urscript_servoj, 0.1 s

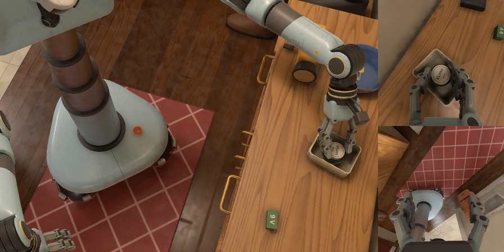R joints 30 0 87 0 -115 0, 512 -241 822, -2 0 -100, 0 -100 0, 104. L joints 30 39 69 -124 68 -35, 618 498 868, 59 -21 -78, -33 -94 0, 43. Torso joints 432. Camera 787 -3 1847, -37 19 -91, 46 89 0
servoj([0.5201, 0.0006, 1.5158, 0.0013, -2.0156, 0.0004]) # right
rq_move(0) # right
servoj([0.5153, 0.6787, 1.2030, -2.1629, 1.1828, -0.6136]) # left
rq_move(151) # left
set_torso([0.432])

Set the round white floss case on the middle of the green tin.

servoj([0.5156, 0.6771, 1.1997, -2.1636, 1.1808, -0.6160]) # left
rq_move(116) # left
